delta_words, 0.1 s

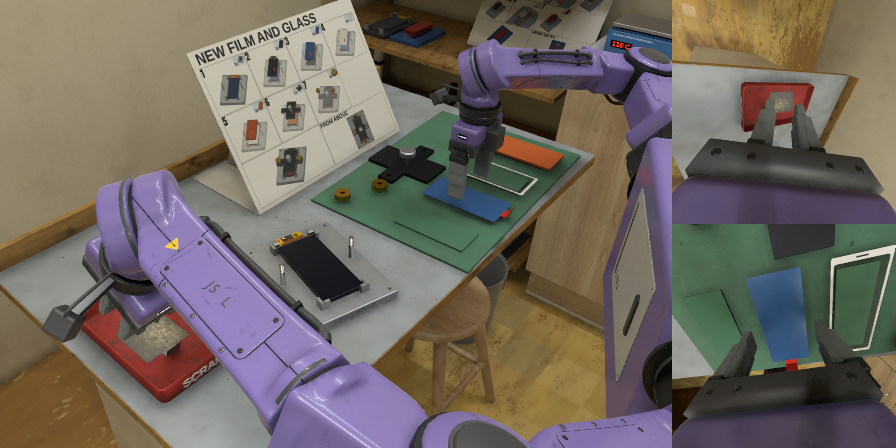R 237 599 944, 1 100 0, 63 -1 78, 83. L -240 495 500, -38 86 33, -65 -50 57, 26. Base. Camera 654, 0 59 80, 100 0 0

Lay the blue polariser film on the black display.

R down 23 near 1 tipaway 0 L right 0
